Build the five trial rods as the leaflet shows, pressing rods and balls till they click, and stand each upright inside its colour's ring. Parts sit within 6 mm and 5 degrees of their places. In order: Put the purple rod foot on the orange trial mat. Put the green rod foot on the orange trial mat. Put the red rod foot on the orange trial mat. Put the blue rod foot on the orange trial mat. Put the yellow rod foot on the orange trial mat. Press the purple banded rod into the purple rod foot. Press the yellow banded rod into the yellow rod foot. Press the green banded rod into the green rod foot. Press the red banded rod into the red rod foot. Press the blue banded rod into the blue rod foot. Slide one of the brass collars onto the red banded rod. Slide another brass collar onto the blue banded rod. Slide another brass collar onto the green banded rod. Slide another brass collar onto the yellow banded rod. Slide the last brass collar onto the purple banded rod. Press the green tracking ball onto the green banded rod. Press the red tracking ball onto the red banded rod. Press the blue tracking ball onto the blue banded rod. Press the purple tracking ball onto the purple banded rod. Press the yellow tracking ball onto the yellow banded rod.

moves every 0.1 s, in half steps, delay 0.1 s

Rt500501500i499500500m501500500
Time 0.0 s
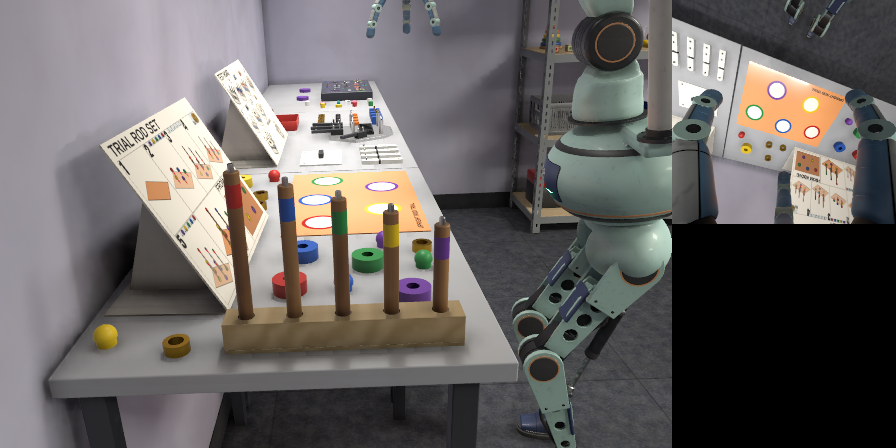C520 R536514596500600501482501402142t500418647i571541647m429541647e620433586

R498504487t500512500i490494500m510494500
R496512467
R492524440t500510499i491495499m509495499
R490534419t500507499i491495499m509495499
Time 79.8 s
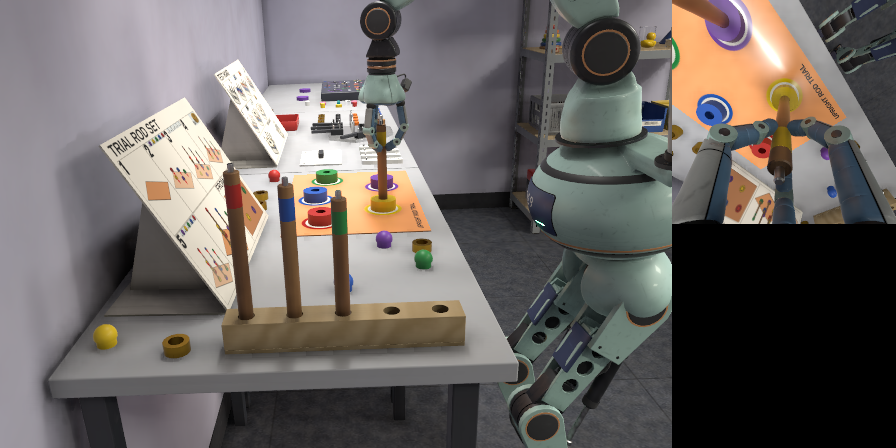C520 R519570558499600500534500406013t500484644i511506644m488507643e574442544

R500506500
R500500500
R500494500
R499488502
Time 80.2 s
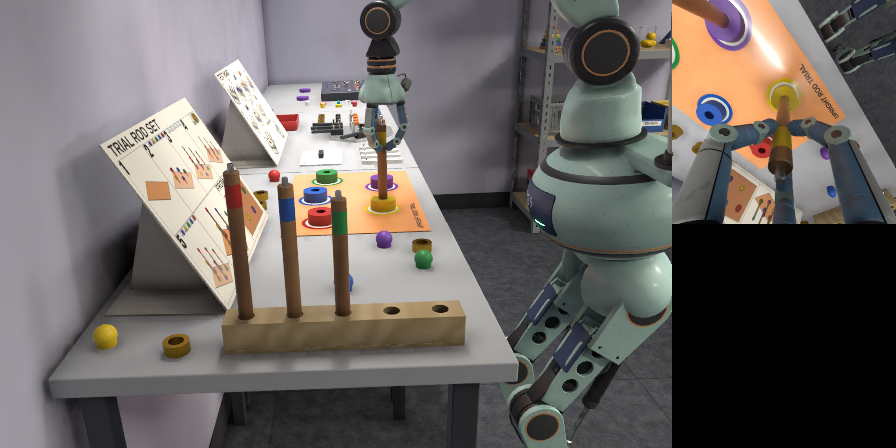C520 R519570558500600500534500406013t500484644i511507644m488507644e575442544

R499484502
R500484500
R500488500
R500494500
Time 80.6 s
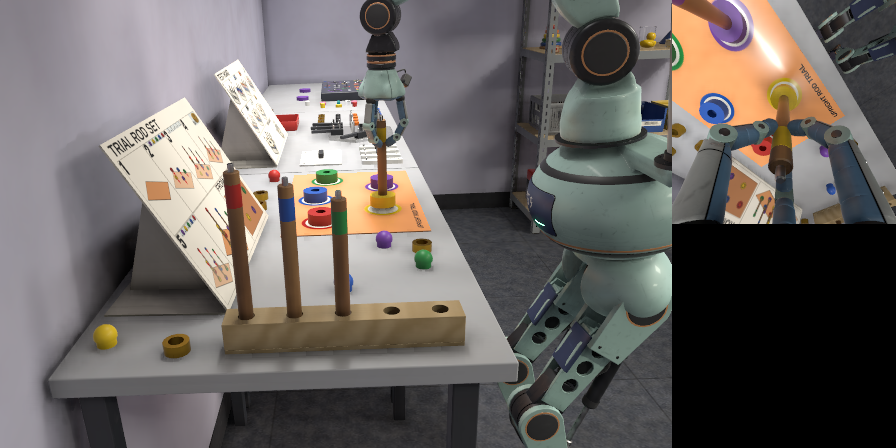C520 R519568558500600500534500406013t500484644i511507644m488507644e576441544

hold
hold
hold
hold
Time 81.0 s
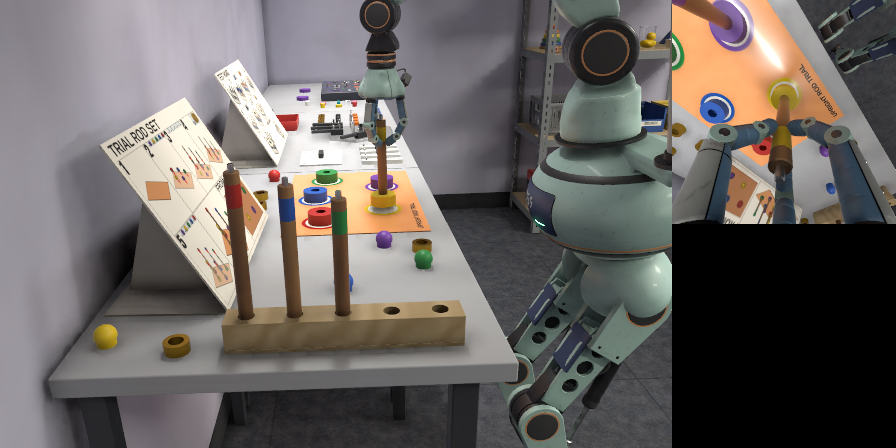C520 R519567558500600500534500406013t500484644i511507644m488507644e576441543

hold
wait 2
Rt500521488i474485479m526484479
R500500500
R499506497
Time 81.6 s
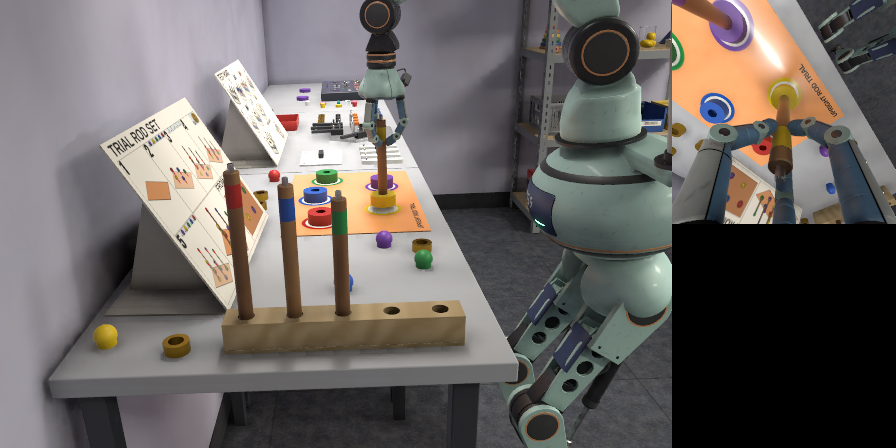C520 R519567558500600500534500406013t500483644i511507644m488507644e576441543

R499512497
R499512497
R501508498t500511494i486492491m514491491
Rt500499500i499500500m500500501
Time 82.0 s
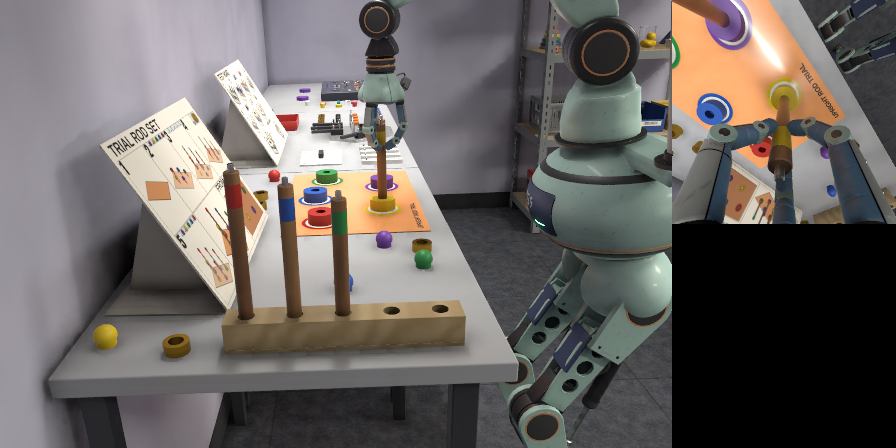C520 R519570558500600500534500406013t500483644i511506644m488507644e575442544

Rt500498500i502501500m498501500
R499504502t500496500i503502500m497502500
Rt500493501i508504501m493504501
Rt500493502i510506502m491505502
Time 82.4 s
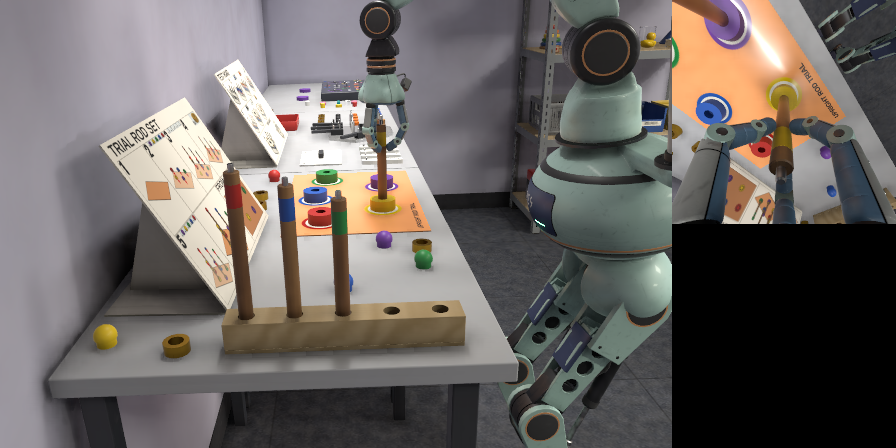C520 R519570558500600500534500406019t500481644i514508644m486509644e574442544

Ri509505502m492504502
Ri504503501m496502501
hold
Rt500499500
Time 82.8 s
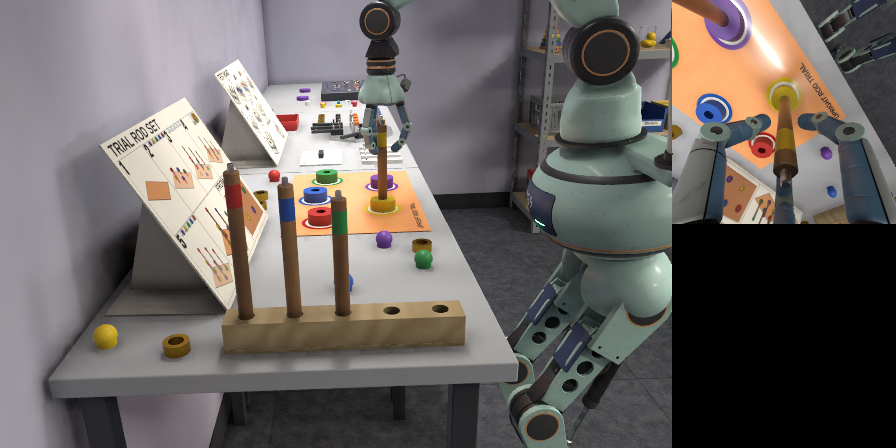C520 R519570558500600500534500406038t500473646i523514646m477514646e574442544

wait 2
R500478500
R500454500
R500438500
R501434498t500499500i501500500m499500500
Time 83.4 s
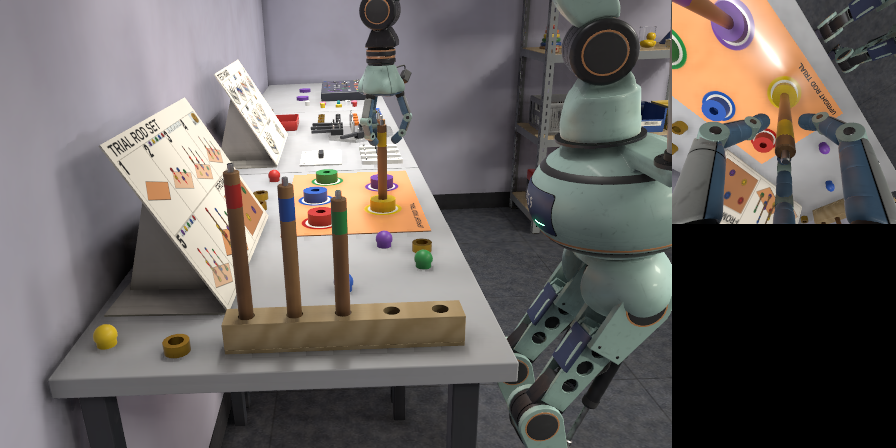C520 R519564558500600500534500406038t500473646i523514646m477514646e578440543

R499440496
R496452492
R490460481
R486464467
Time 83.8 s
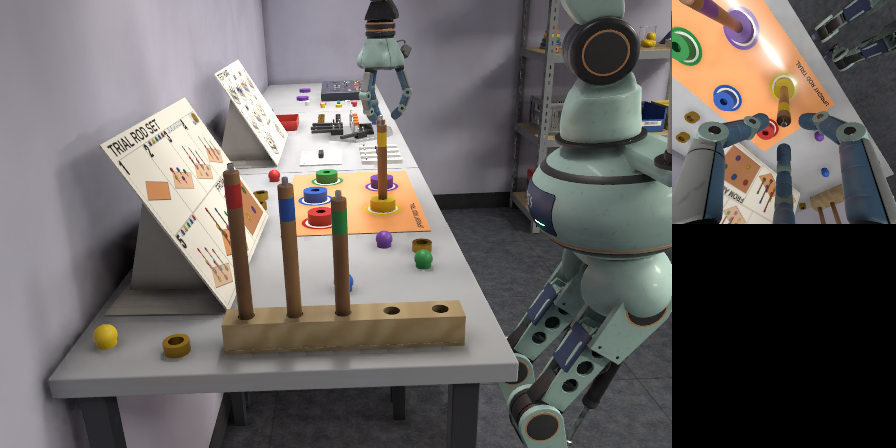C520 R519552556499600500534501406040t500472646i524514646m476514646e586436541

R481456448
R475448433
R469446423
R467448416
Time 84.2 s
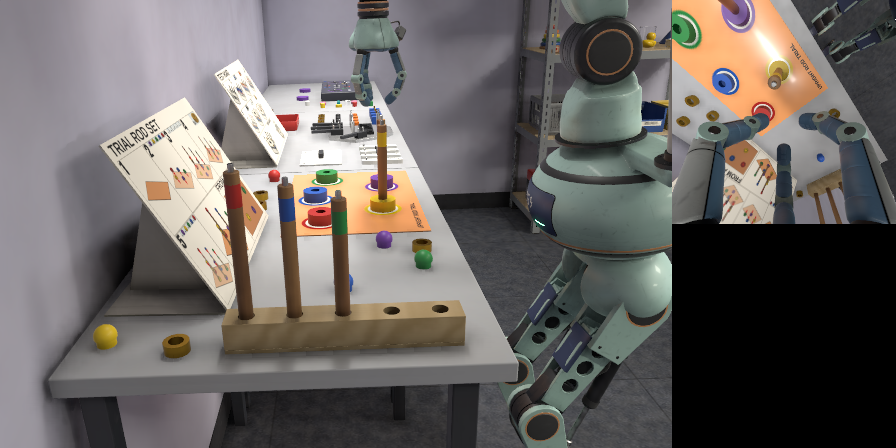C520 R515543546500600501534501406040t500472646i524514646m476514646e589435538

R467452409
R469458405
R471468404
R472476402
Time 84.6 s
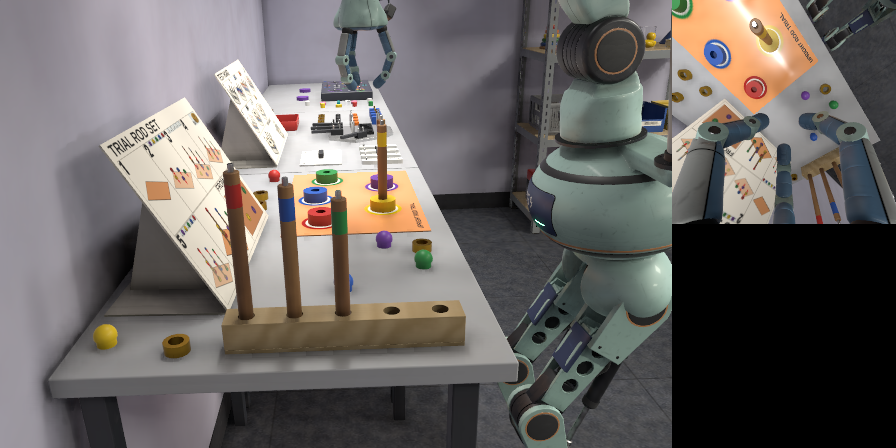C520 R508532527500600501534501406040t500472646i524514646m476514646e588436534

R474484397
R476492396
R478500396
R481506395
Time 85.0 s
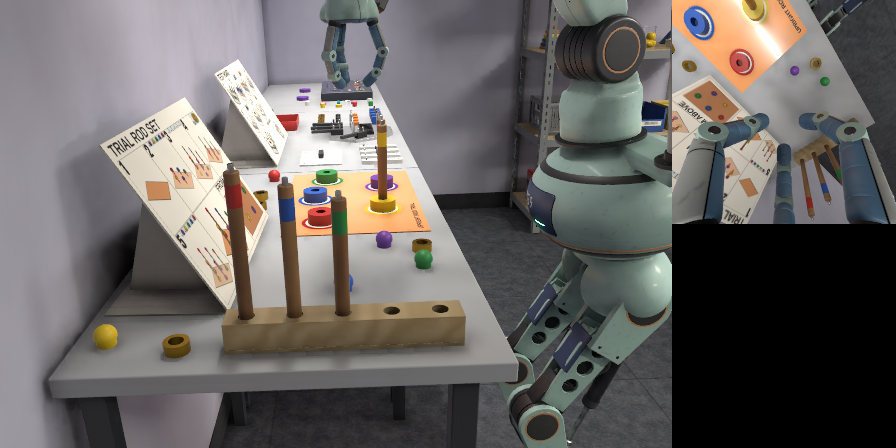C520 R501528502500600501534501406040t500472646i524514646m476514646e581439528

R485512395
R486516393
R489520396
R492522395
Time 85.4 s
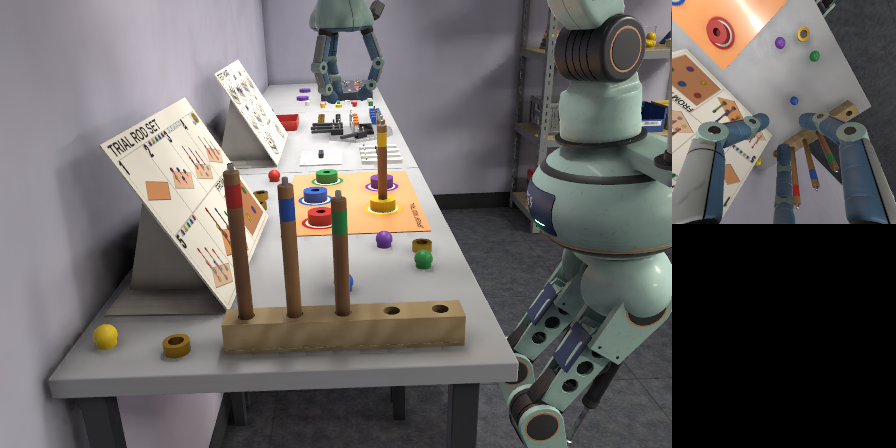C520 R498531479500600501534501406040t500472646i524514646m476514646e573444519

R491522397
R493522397
R494524394
R494524394
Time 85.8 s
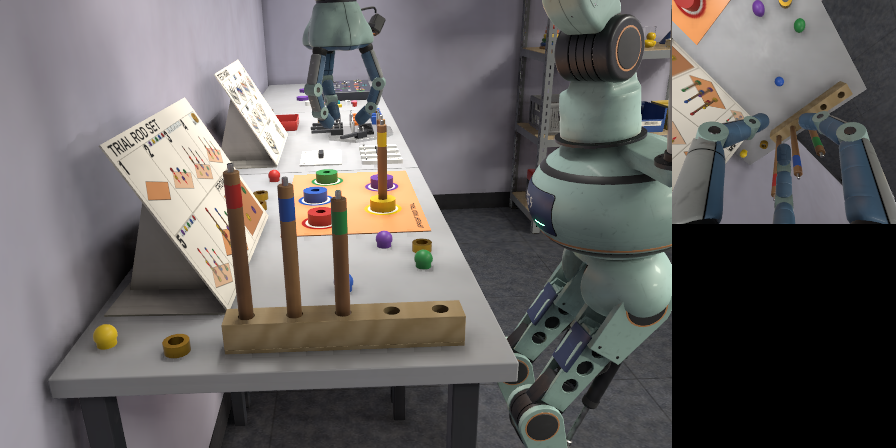C520 R496536456500600501534501406040t500472646i524514646m476514646e566453507

R496524394
R497522399
R497520409
R498520425
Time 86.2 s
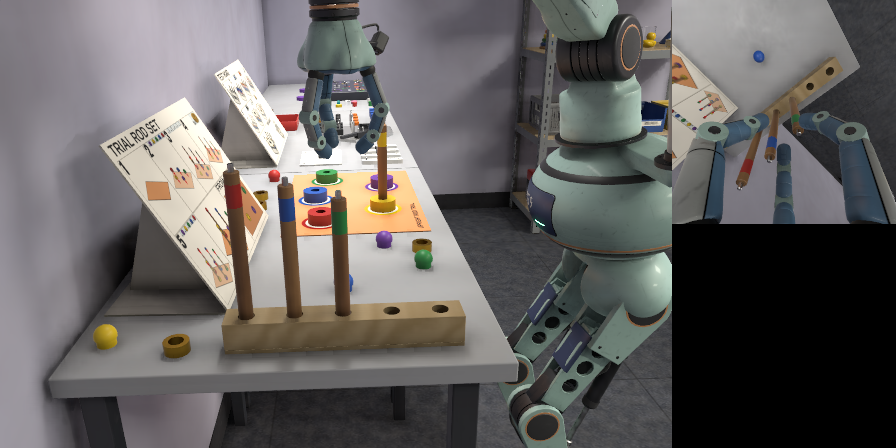C520 R496540434500600501534501406040t500472646i524514646m476514646e561465492

R499524455
R499526485
R498516499
R499506502
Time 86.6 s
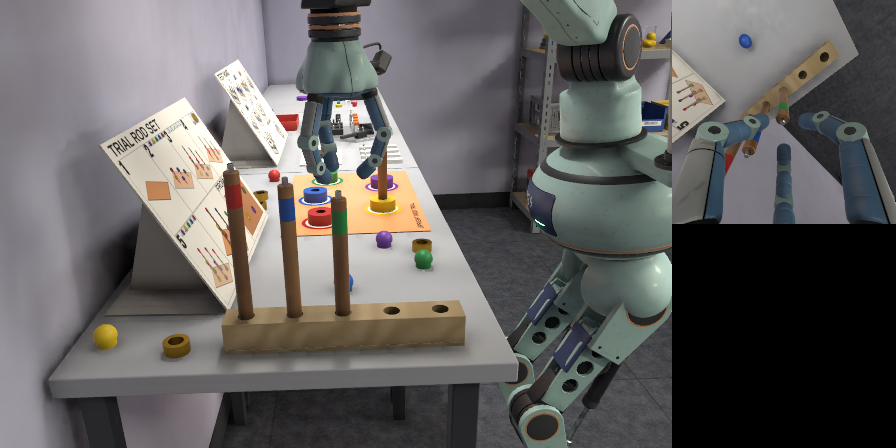C520 R495545425499600500534501406040t500472646i524514646m476514646e559475485

hold
hold
hold
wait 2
R496516499
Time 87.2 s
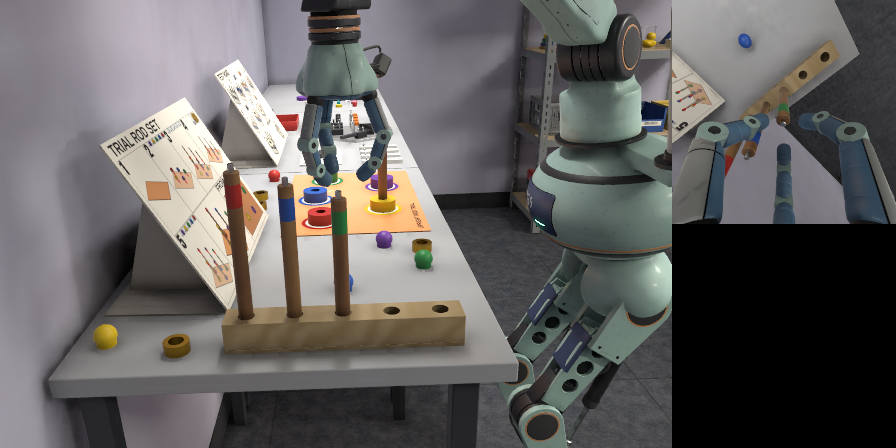C520 R495546425499600500534500406040t500472646i524514646m476514646e558474485

R492536497
R494552498
R498560499t500504500i496498500m504498500
R500558500
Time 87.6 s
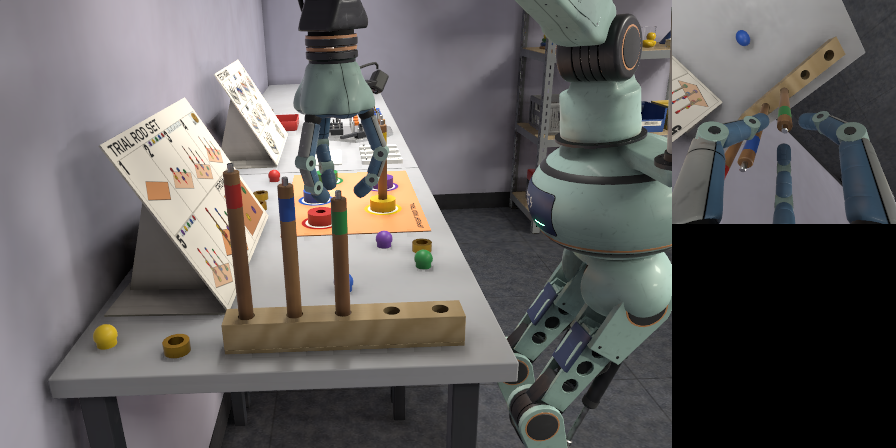C520 R494551425499600500534500406040t500472646i524514646m476514646e557477484

R500552500t500504500i496498500m504498500
R500540500i497498499m503498499
R500526500t500510496i487492494m513492494
R502514501t500503499i496497498m504497498
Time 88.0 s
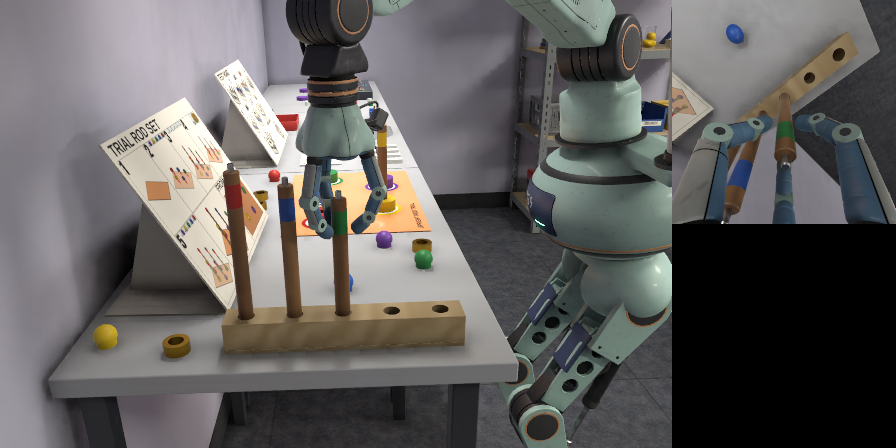C520 R494564425499600500534500406030t500477646i520512646m480511646e556480483

Rt500509497i489494495m511494495
R500500500t500496502i506503503m494504503
Rt500499501i501501502m499501502
Rt500509496i488493494m512493494
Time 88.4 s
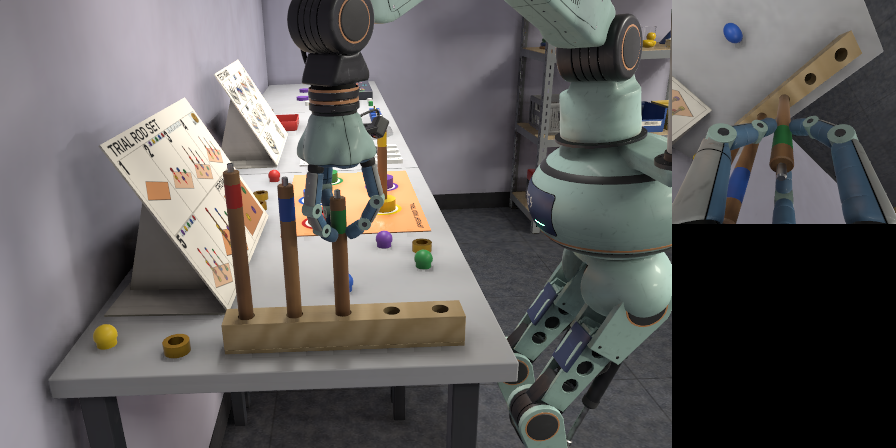C520 R494565425499600500534500406018t500482645i514508644m486508644e556480483

Rt500522489i474485482m526485482
Rt500523487i472484479m528484479
Ri474485480m526485480
hold
